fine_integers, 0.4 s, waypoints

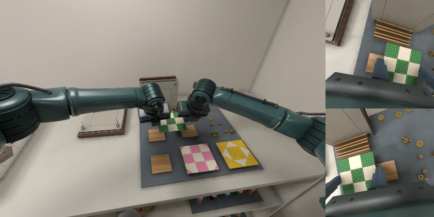R 543 -207 81, 42 3 -91, -7 -100 -7, 0. L 550 -75 80, 42 -8 -90, -4 -100 7, 0. Base. Head -12 38. Camera 114 -17 495, 77 -16 -61, -20 -98 0
54278,-20715,8148,-30145,1288,-6664,0,55008,-7518,8006,29896,-429,6601,0,0,0,0,-2013,6597

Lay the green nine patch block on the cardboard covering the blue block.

54589,-18364,9115,-29899,1090,-6675,0,55185,-6371,8886,29767,-547,6541,0,-1,7,2,-1998,6594
